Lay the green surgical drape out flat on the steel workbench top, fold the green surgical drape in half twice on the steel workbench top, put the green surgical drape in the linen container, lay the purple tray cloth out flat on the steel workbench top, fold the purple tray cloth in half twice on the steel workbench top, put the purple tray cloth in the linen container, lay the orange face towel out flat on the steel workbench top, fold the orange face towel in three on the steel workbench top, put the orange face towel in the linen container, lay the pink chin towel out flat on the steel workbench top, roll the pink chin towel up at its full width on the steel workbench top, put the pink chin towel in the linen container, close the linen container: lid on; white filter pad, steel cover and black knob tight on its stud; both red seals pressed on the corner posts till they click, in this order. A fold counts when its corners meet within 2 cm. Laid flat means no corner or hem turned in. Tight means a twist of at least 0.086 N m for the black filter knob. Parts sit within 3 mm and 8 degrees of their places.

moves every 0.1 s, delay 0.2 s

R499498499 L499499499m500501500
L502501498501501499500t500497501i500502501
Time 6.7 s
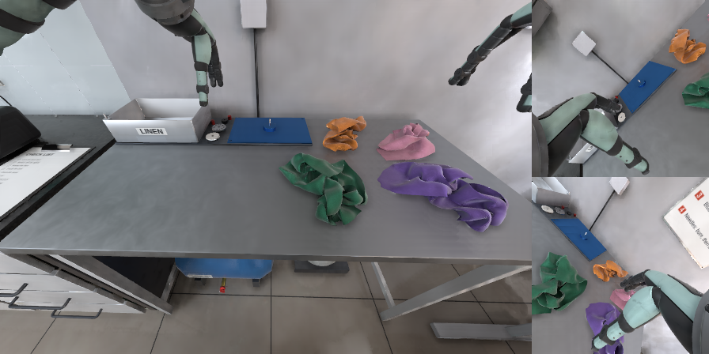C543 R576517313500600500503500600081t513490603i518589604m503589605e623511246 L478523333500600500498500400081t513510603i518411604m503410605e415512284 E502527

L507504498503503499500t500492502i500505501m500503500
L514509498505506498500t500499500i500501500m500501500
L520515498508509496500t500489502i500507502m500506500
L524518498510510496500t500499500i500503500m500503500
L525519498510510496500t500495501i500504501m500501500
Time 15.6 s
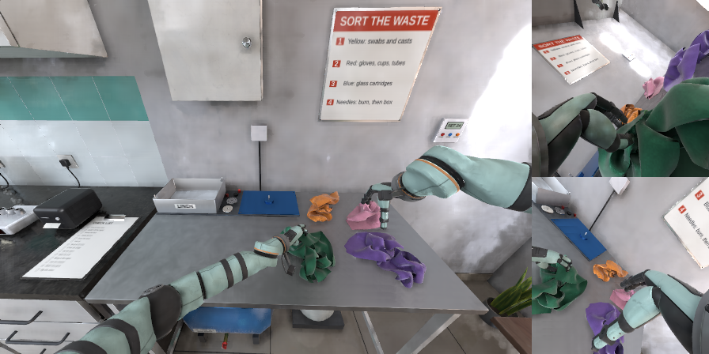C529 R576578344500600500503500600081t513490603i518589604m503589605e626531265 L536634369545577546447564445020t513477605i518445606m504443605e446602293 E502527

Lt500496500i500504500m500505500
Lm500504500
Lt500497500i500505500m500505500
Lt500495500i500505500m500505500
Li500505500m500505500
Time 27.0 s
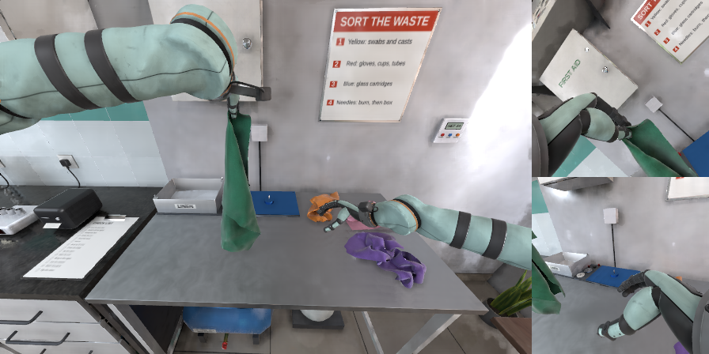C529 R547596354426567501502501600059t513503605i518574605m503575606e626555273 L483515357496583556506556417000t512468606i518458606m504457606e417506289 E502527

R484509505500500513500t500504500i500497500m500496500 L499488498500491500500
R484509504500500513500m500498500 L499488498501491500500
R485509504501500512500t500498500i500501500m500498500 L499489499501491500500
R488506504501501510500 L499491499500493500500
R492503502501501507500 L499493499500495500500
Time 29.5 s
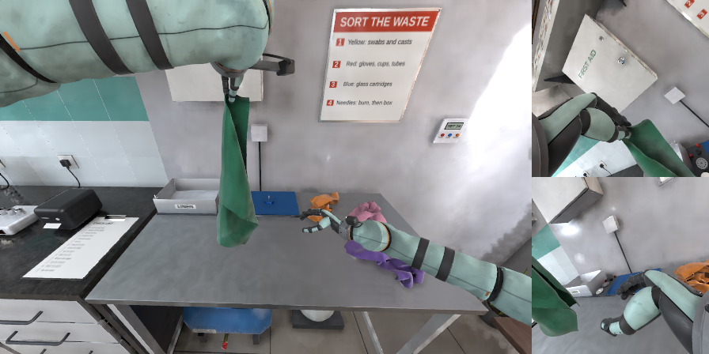C529 R534603358407536502502501600045t513510604i518568605m504568605e619577276 L483507357482583553527556422000t511468606i518458606m504457606e429499287 E502527

hold
hold
hold
R490499502500501500500t500501500i500499500m500499500e495490511
R479500504500501501500t500505500i500497500e490475523
R472500506500501502500t500502500i500498500m500498500e482462532
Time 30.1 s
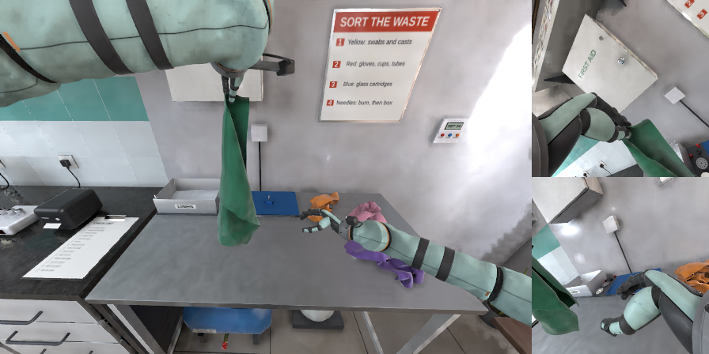C529 R534603358407536502502501600045t513510604i518568605m504568605e619577276 L483507357482583553527556422000t511468606i518458606m504457606e429499287 E502527

R470501509500502502500t500506500i500496500m500498500e476465532
R470502510500504501500t501515498i500490499m500494499e472478528
R466503510500504502500t500503500i500497500m500496500e469490526
R463504510501504503500t500504500i500497500e466498525
R464505508500504503500t500510498i500493499m500495500e467503521
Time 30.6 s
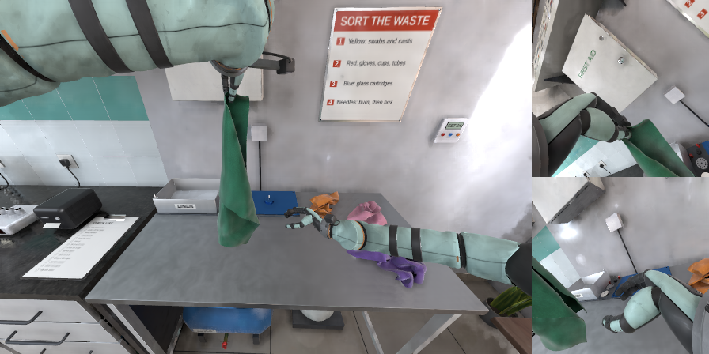C529 R520604362406533505506501600035t513517604i518563605m504566605e609562291 L483507357482583553527556422000t511468606i518458606m504457606e429499287 E502527

R467503507500504503500t499499500i500499500m500497500e470505516
R470503504t500505499i500496500m500497500e472505513
R473504502500501501500t499493501i500503501
R476504502
R478504501
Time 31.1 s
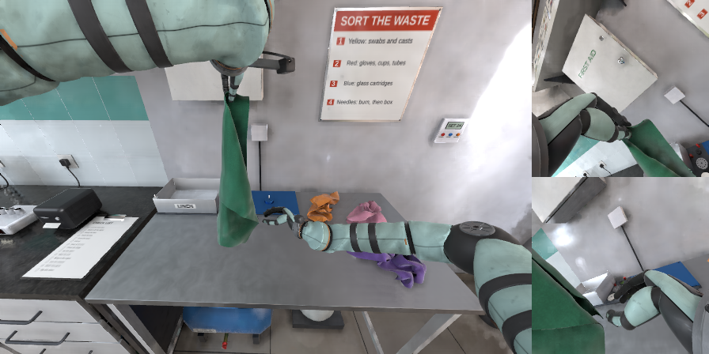C529 R500608368404527511511501599022t513524603i518557605m504560605e590563302 L483507357482583553527556422000t512468606i518458606m504457606e429498287 E502527

R481504501m500501500
R484504500
R489502499
R495500499
R498500499
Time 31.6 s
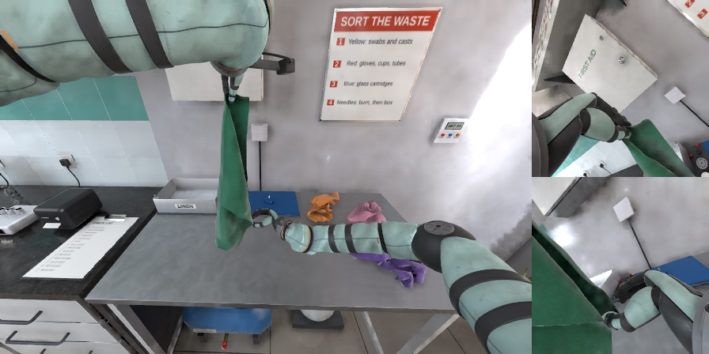C529 R490610369404527511512501599028t512519604i518559605m504560605e583566304 L483507357482583553527556422000t512468606i518458606m504457606e429498287 E502527

hold
hold
hold
hold
hold
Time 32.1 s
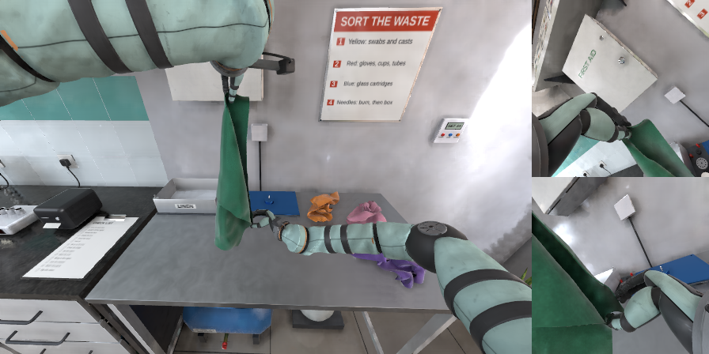C529 R488611369404527511512501599028t512519604i518559605m504560605e581566304 L483507357482583553527556422000t512468606i518458606m504457606e429498287 E502527

hold
R501498498
hold
R500498499
hold
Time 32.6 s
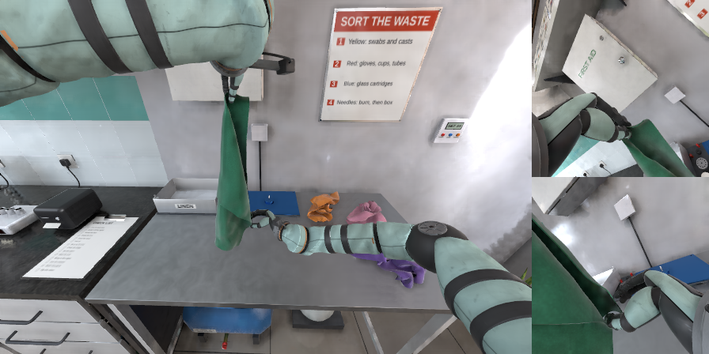C529 R489611369404527511512501599028t512519604i518559605m504560605e581566304 L483507357482583553527556422000t512468606i518458606m504457606e429498287 E502527

hold
hold
hold
hold
hold
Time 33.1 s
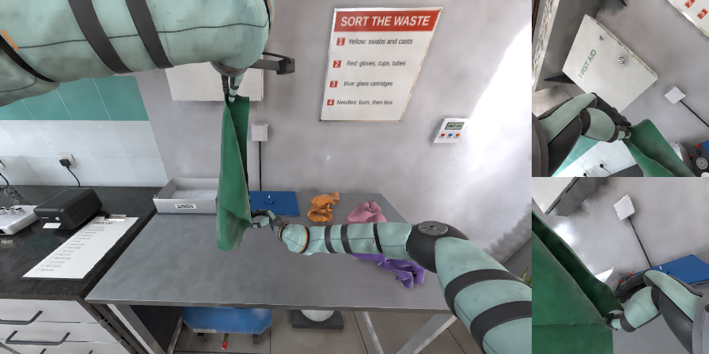C529 R489611369404527511512501599028t512519604i518559605m504560605e581566304 L483507357482583553527556422000t512468606i518458606m504457606e429498287 E502527

hold
hold
hold
hold
hold
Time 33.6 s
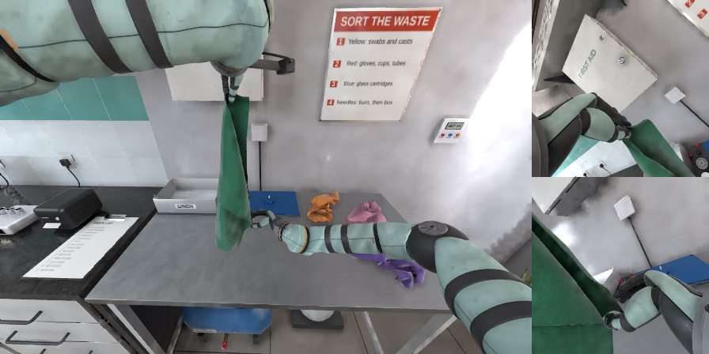C529 R489611369404527511512501599028t512519604i518559605m504560605e581566304 L483507357482583553527556422000t512468606i518458606m504457606e429498287 E502527

hold
R499497498t500503500i500498500m500497500
Rt501505499i500496499m500499500
R499497499t500502500i500498500m500499500
R499496499t500504500i500495500m500496500
Rt500502501
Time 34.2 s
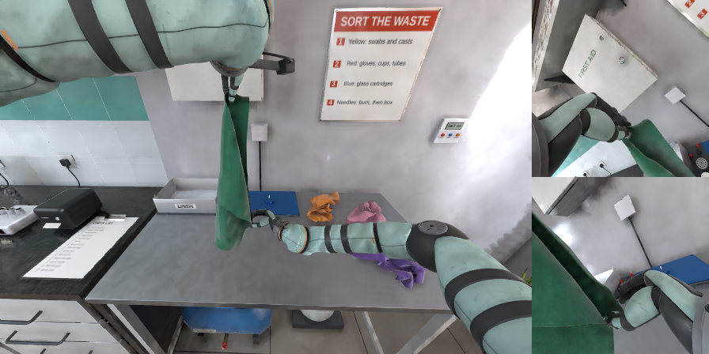C529 R488611369404527511512501599023t513522604i518557605m504559605e581566304 L483507357482583553527556422000t512468606i518458606m504457606e429498287 E502527

Rt500503500i500495500m500496500
Rt500503500i500495500m500496500
Rt500504500i500495500m500496500
Ri500495500m500496500
Rt500504500i500495500m500495500
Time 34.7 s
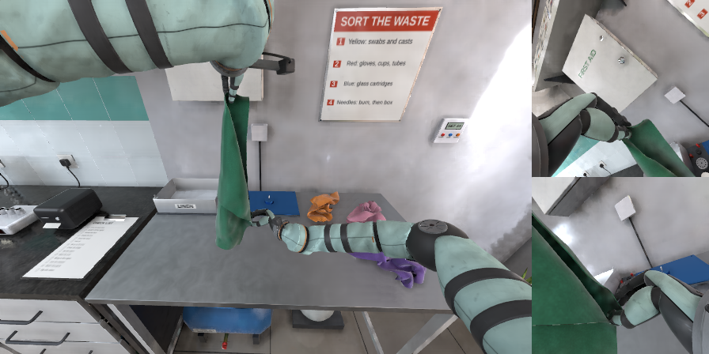C529 R488610369404527511512501599015t513525604i518551605m504554605e581565305 L483507357482583553527556422000t512468606i518458606m504457606e429498287 E502527

Rt500504500i500495500m500496500
Rt500504500i500494500m500495500
Rt500504500i500494499m500495500
Rt500504500i500494498m500495500
Rt500505500m500495500
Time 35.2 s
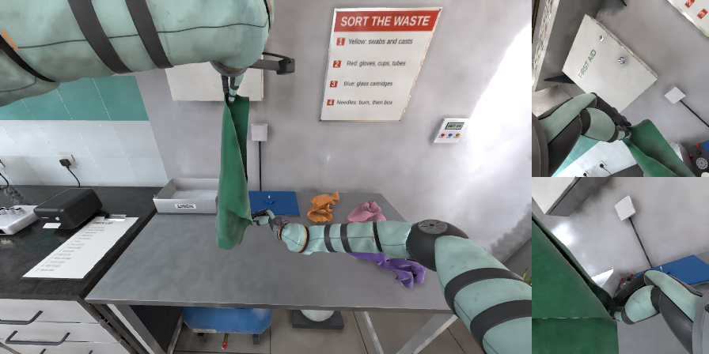C529 R488610369404527511512501599001t513531605i518543606m504546605e581565305 L483507357482583553527556422000t512468606i518458606m504457606e429498287 E502527

Rt500506500m500495500
Rt500507500m500495500
Rt501510497i499495499m500498499
Rt503522491i498487495m500493496
Rt504532484i497480490m501490494
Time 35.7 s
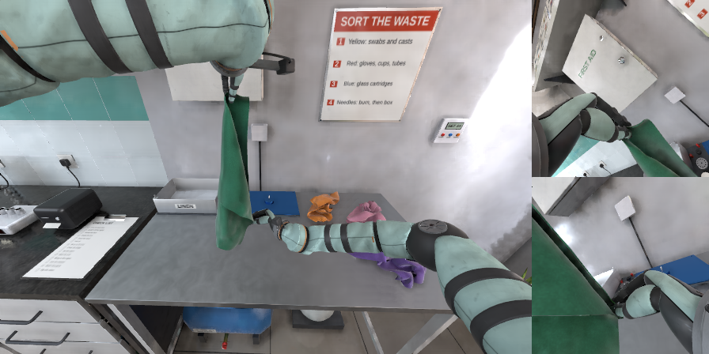C529 R488610369404527511512501599000t512532606i518543605m504541606e581565305 L483507357482583553527556422000t512468606i518458606m504457606e429498287 E502527

Rt505533483i497478489m501489494
Rt505532483
hold
Ri497479489
hold
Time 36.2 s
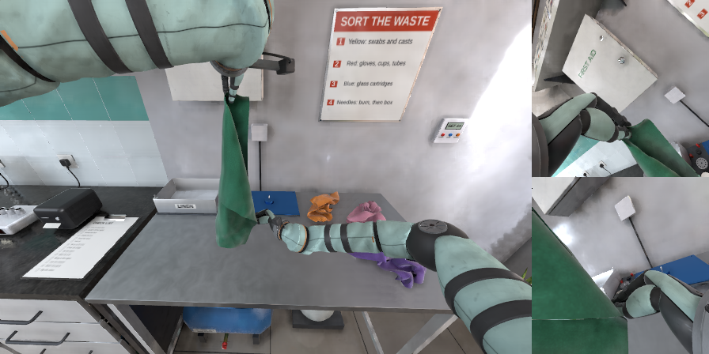C529 R488610369404527511512501599000t512534605i518541605m504539605e581565305 L483507357482583553527556422000t512468606i518458606m504457606e429498287 E502527

hold
hold
hold
hold
hold
Re496496502
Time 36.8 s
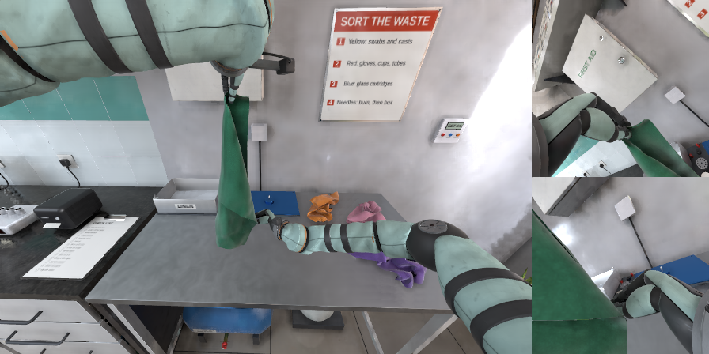C529 R488610369404527511512501599000t512534605i518541605m504539605e581565305 L483507357482583553527556422000t512468606i518458606m504457606e429498287 E502527

Re489484505
R499499499e483475507
Re478473506
Re475473505
Re472473504
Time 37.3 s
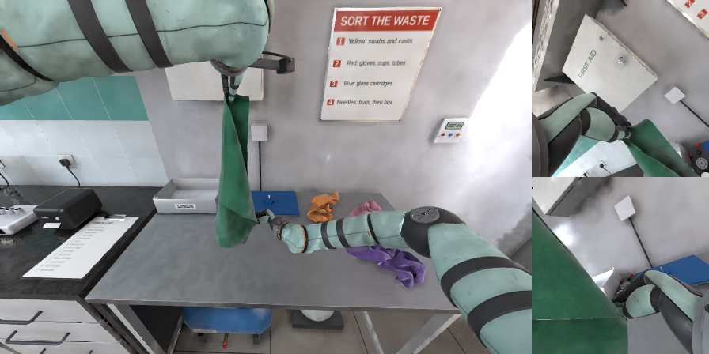C529 R488610369404527511512501599000t512534605i518541605m504539605e575556307 L483507357482583553527556422000t512468606i518458606m504457606e429498287 E502527

R503497499499500498500e480479502 L498501499500501500500
R508492500497499497500e495482499 L496500500500503500500
R515489501494496495500e511484497 L492503501501506500500
R522486502492494492500e523484495 L488507503501509500500
R524483503491494491500 L487507504501511500500
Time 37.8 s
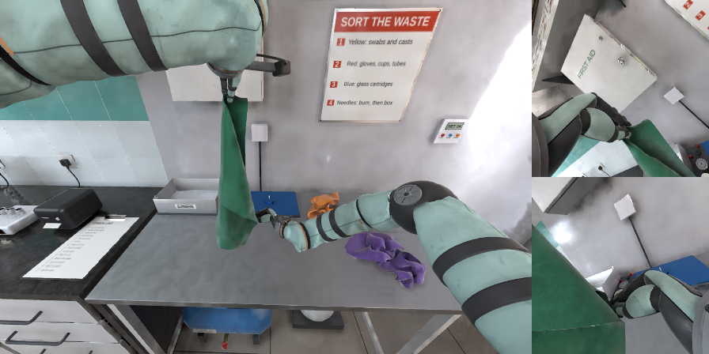C529 R491609369405530508510504599000t512534605i518541605m504539605e568546308 L481508358484583554524556421000t512468606i518458606m504457606e428500287 E502527

R521482503491493492500 L487506505501510500500
R520484503492494492500 L487508505500509500500
R522484504493494492500 L488509505500510500500
R522483503494494491500e482466496 L488510505501511500500
R520482501500494490500e490473494 L486511505501511500500
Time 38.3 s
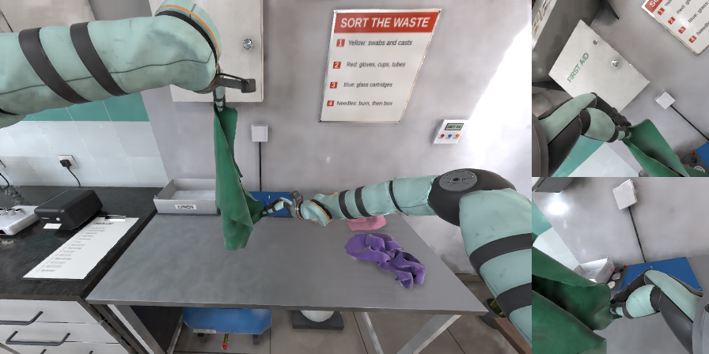C529 R503602372410544492501519598000t512534605i518541605m504539605e580538305 L474513361494582557509557419000t512468606i518458606m504457606e414507288 E502527

R518481500508495490500e505484493 L487511505501510500500
R518481501512495491500 L489511505501510499500
R519480502512495492500 L490511506501510499500
R518481501512496492500 L490513506501510500500
R517482501513496491500 L489514506500510500500
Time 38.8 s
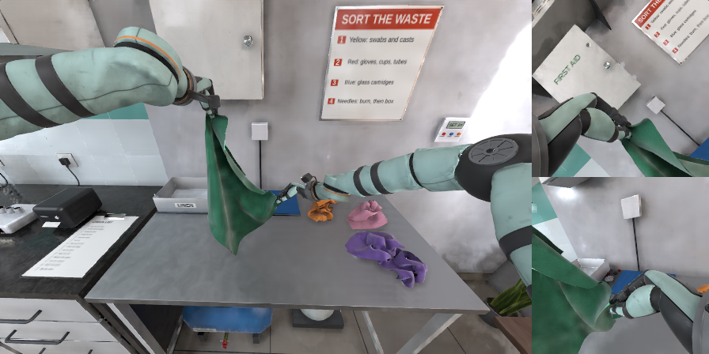C529 R516590374421561490493508599000t512534605i518541605m504539605e581523299 L467519365507581559491559420000t512468606i518458606m504457606e400517284 E502527

R516482501513495491500 L489514507500509499500
R516482501512495492500t504532483 L489514507501509499500
R516481502512496492500 L490515507501510499500e488511495
R516482502512496492500 L490515506501510500500
R516482501512496492500 L490515506501510500500
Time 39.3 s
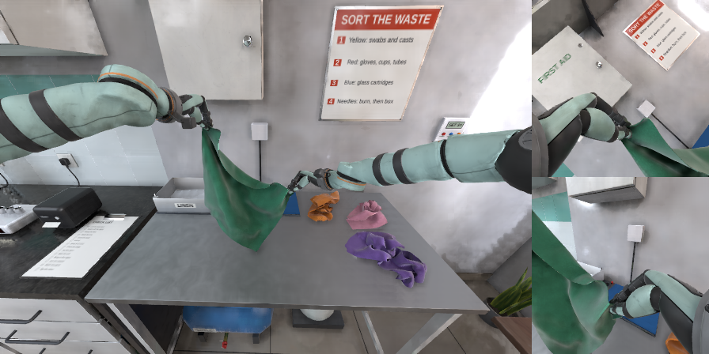C529 R524582376432573499486488598000t512534605i518541605m504539605e587518296 L462528369517580558479560423000t512468606i518458606m504457606e394523282 E502527

R515483501512496492500 L491517507501510499500
R513481501512496492500 L491517507501510499500
R513481502512496491500 L491517507501509500500
R513482502513496491500 L492517507501509500500
R512481501513495492500 L492518507501510499500
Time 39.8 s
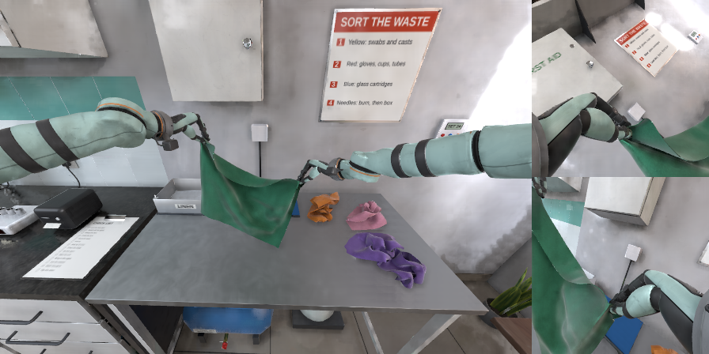C529 R532573378444582513475468592000t512534605i518541605m504539605e592515291 L457538374529579554465562429000t512467606i518458606m504457606e388530280 E502527

R511481501512495492500 L492518507501510499500
R510481502512496492500 L493518507501509500500
R510481502512496492500 L494518507501509500500
R509482502512496492500 L494519508501510500500
R507482502512496492500 L494521508501510500500
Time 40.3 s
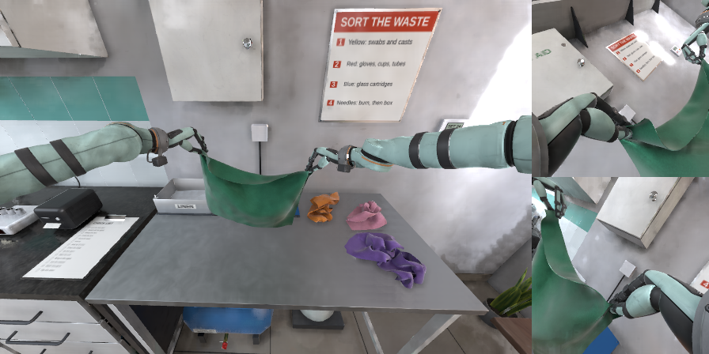C529 R539563381455585529462453579000t512534605i518541605m504539605e597513287 L453549379538578550454563437000t512467606i518458606m504457606e387537281 E502527

R506483501512496492500 L494520507502509500500
R505486501509497494500 L496515505502507500500
R503491500506498496500 L498509502501505500500
L500503500
R501497498
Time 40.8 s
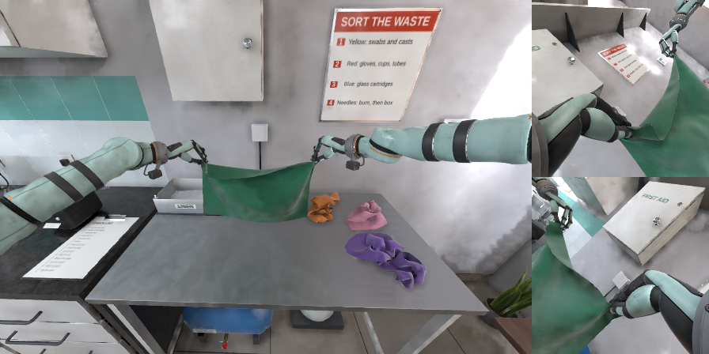C529 R542554383465583544449444565000t512534605i518541605m504539605e601512284 L450560383547577544444564447000t512467606i518458606m504457606e390555286 E502527

hold
hold
hold
hold
L501498498
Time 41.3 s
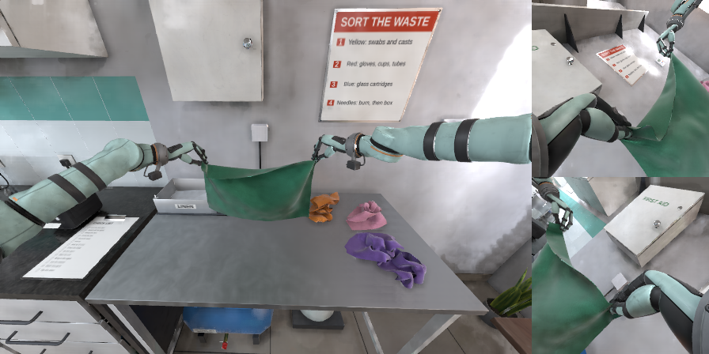C529 R542554383465583544449444565000t512534605i518541605m504539605e601512284 L450560384547577544444564448000t512467606i518458606m504457606e390556287 E502527

L502497498
L502497499
hold
hold
hold
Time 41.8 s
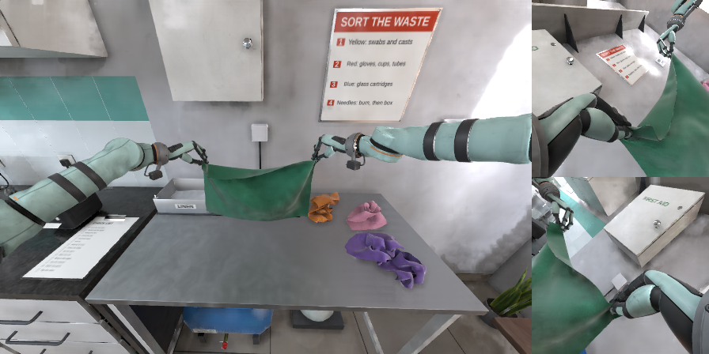C529 R542554383465583544449444565000t512534605i518541605m504539605e601512284 L450560384547577544444564448000t512467606i518458606m504457606e390555287 E502527

hold
hold
hold
hold
hold
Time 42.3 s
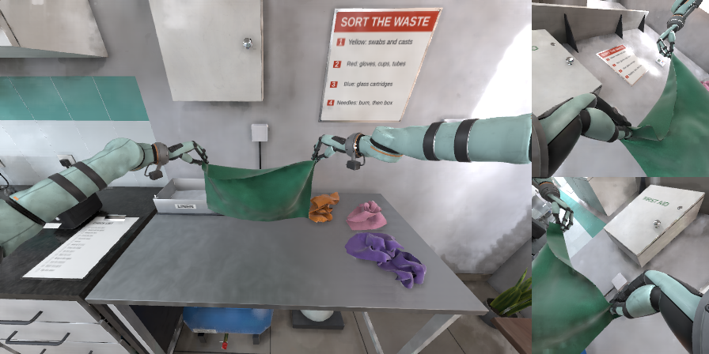C529 R542554383465583544449444565000t512534605i518541605m504539605e601512284 L450560384547577544444564448000t512467606i518458606m504457606e390555287 E502527

hold
hold
hold
hold
hold
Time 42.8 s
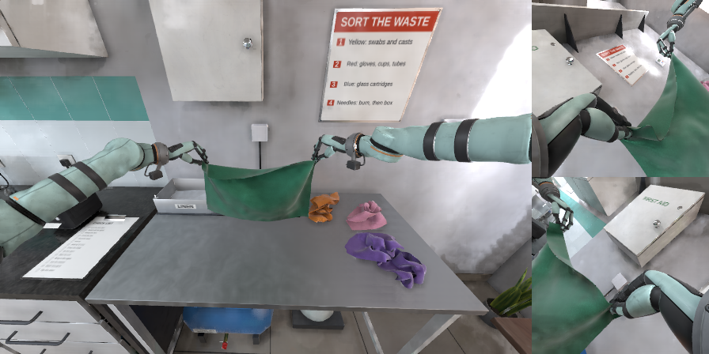C529 R542554383465583544449444565000t512534605i518541605m504539605e601512284 L450560384547577544444564448000t512467606i518458606m504457606e390555287 E502527

hold
hold
hold
hold
hold
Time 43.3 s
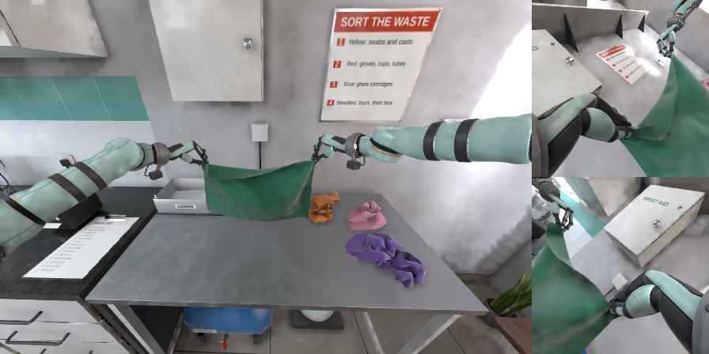C529 R542554383465583544449444565000t512534605i518541605m504539605e601512284 L450560384547577544444564448000t512467606i518458606m504457606e390555287 E502527

hold
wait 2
R502502505 L500503505
R503506514 L500508513
R505513522 L499514522
R507517527 L499519527
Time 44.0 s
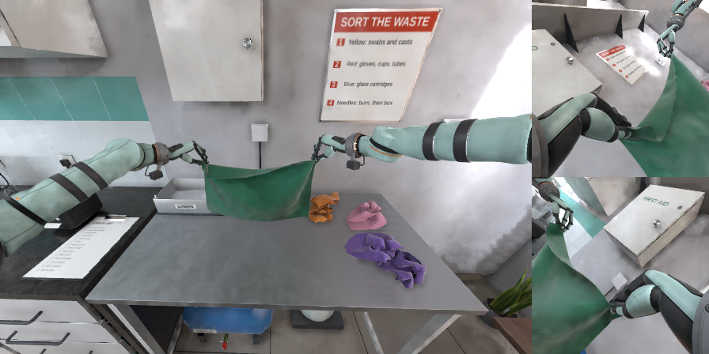C529 R543555384465583544449444565000t512534605i518541605m504539605e600513285 L450561385547577544444564448000t512467606i518458606m504457606e391556288 E502527

R507519525 L499522524
R506520518 L499522518e521510514
R504520510 L499521511
R503519504 L499520505
R502520498 L499521498e508518502
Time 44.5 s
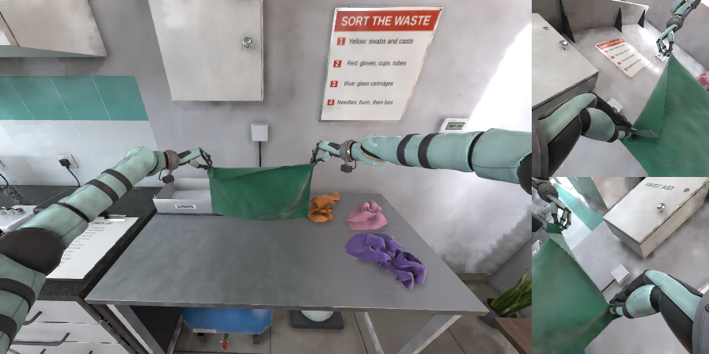C529 R545565396465583543449444565000t512534605i518541605m504539605e594523294 L449572397547577543444564448000t512467606i518458606m504457606e402563296 E502527

R501522492 L500522492
R500524484 L500523486
R500524478 L500522480
R500523475 L499521477
R500523474 L500521477500501500500
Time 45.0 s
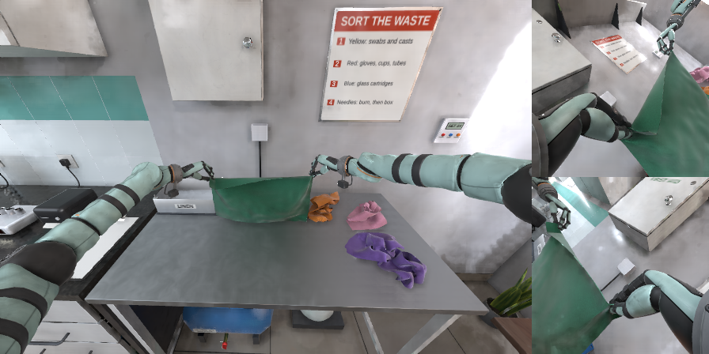C529 R546579394465583544449444565000t512534605i518541605m504539605e601534294 L449586395547577544444564447000t512467606i518458606m504457606e400574292 E502527

R499523476 L500520478500503500500
R499522477 L499521479500504500500
R500521477 L499520480500505500500
R500521477 L500520479500505500500
R500521476 L499519478500504500500
